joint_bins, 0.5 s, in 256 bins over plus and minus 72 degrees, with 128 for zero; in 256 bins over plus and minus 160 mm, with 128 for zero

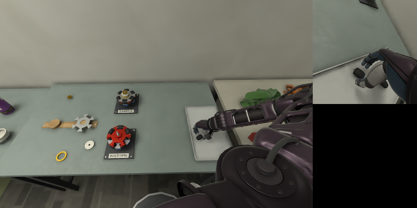R joints 69 90 -127 107 26 -19 64, 277 -408 45, -23 0 -97, 97 2 -23, 37, tips 13 14 105, 20 63 105, 5 64 105, -9 34 55, -18 33 50. Torso joints 754. Base. Head -31 50. Camera 115 -43 690, 55 -33 -77, -51 -86 0

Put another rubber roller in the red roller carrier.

120 122 130 121 109 132 150 116 128 128 128 128 128 128 128 128 128 128 128 128 128 128 128 128 128 128 128 128 128
